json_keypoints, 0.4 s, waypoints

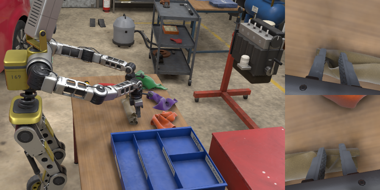R 598 -68 45, 14 0 -99, -1 -100 0, 25. L 598 143 46, 9 0 -100, 0 -100 0, 25. Base. Camera 149 -1706 1130, 24 84 -49, 97 -23 7
{"right": {"points": [581.0, -67.6, 163.9, 598.2, -45.5, 45.0, 597.9, -90.8, 45.2]}, "left": {"points": [586.7, 142.8, 165.3, 597.5, 120.7, 45.7, 597.6, 165.6, 45.8]}, "base": [0.0, 0.0, 0.000]}

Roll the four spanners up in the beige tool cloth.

{"right": {"points": [587.2, -68.8, 161.9, 615.4, -45.4, 45.1, 615.1, -93.6, 45.4]}, "left": {"points": [593.6, 142.7, 163.9, 616.2, 119.1, 46.0, 616.3, 167.0, 46.2]}, "base": [0.1, 0.0, 0.000]}
